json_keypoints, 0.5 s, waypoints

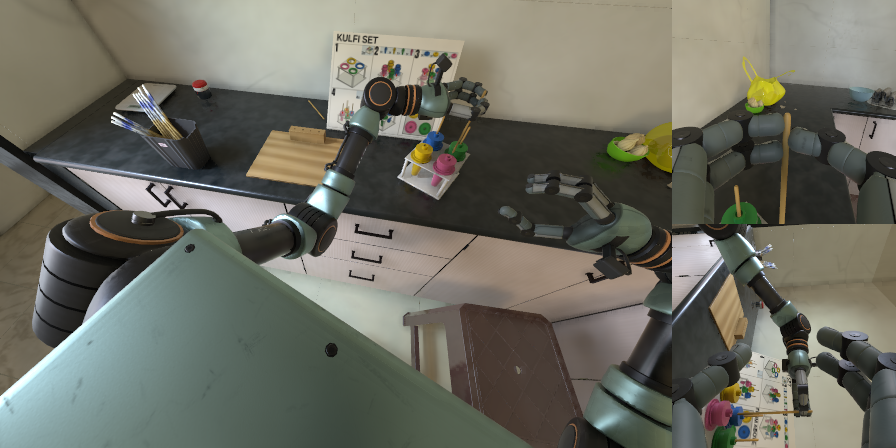R 479 -103 251, 0 100 0, 0 0 100, 52, tips 0 -35 146, 12 34 147, -12 34 147. L 702 22 280, 53 -85 0, -85 -53 -1, 1, tips 0 11 130, 12 -7 130, -12 -7 130. Base. Head 32 57. Camera 113 36 544, 46 29 -84, 53 -85 0
{"right": {"points": [478.5, -223.2, 251.6, 478.6, -103.3, 215.2, 478.7, -103.1, 287.6], "thumb": [0.0, -35.3, 145.7], "index": [11.5, 34.2, 146.7], "middle": [-11.5, 34.3, 147.0]}, "left": {"points": [638.3, 123.4, 279.5, 693.3, 16.1, 279.9, 711.2, 27.4, 280.1], "thumb": [0.0, 11.1, 129.9], "index": [11.5, -7.4, 130.3], "middle": [-11.5, -7.0, 130.5]}, "base": [0.0, 0.0, 0.000], "head": [0.557, 0.995]}

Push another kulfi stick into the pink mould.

{"right": {"points": [478.6, -223.1, 251.7, 478.6, -103.2, 214.9, 478.7, -103.0, 287.8], "thumb": [0.0, -35.6, 145.7], "index": [11.5, 34.5, 146.8], "middle": [-11.5, 34.5, 147.0]}, "left": {"points": [636.8, 126.2, 271.6, 692.1, 19.2, 271.9, 709.4, 30.1, 272.2], "thumb": [0.0, 8.1, 127.9], "index": [11.5, -5.2, 129.3], "middle": [-11.5, -5.4, 129.4]}, "base": [0.2, 0.1, 0.000]}
